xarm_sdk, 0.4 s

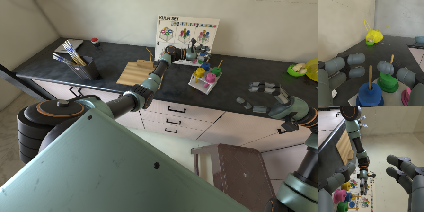R 479 -103 251, 0 100 0, 0 0 100, 52, tips 0 -35 146, 12 34 147, -12 34 147. L 779 99 189, 58 -81 0, -81 -58 0, 18, tips 0 18 129, 12 -17 131, -12 -17 130. Base. Head 32 57. Camera 114 36 544, 46 29 -84, 53 -85 0
right.set_servo_cartesian([478.6, -103.2, 251.4, 90.1, -0.1, 180.0])
right.set_gripper_position(354)
right.move_thumb(0.0, -35.3, 145.7)
right.move_index(11.5, 34.2, 146.7)
right.move_middle(-11.5, 34.3, 147.0)
left.set_servo_cartesian([778.8, 99.0, 188.5, -169.1, -89.8, -65.3])
left.set_gripper_position(120)
left.move_thumb(0.0, 18.3, 129.1)
left.move_index(11.5, -16.8, 130.9)
left.move_middle(-11.5, -16.6, 130.4)
base.move(0.0, 0.0, 0.0)
head.move(31.9, 57.0)

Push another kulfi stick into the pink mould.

right.set_servo_cartesian([478.8, -102.9, 251.3, 90.1, -0.1, 179.9])
right.set_gripper_position(356)
right.move_thumb(0.0, -35.6, 145.7)
right.move_index(11.5, 34.5, 146.8)
right.move_middle(-11.5, 34.5, 147.0)
left.set_servo_cartesian([761.5, 143.5, 219.9, -58.3, -89.5, -174.6])
left.set_gripper_position(121)
left.move_thumb(0.0, 18.4, 129.1)
left.move_index(11.5, -16.7, 130.8)
left.move_middle(-11.5, -16.3, 130.4)
base.move(0.2, 0.1, 0.0)
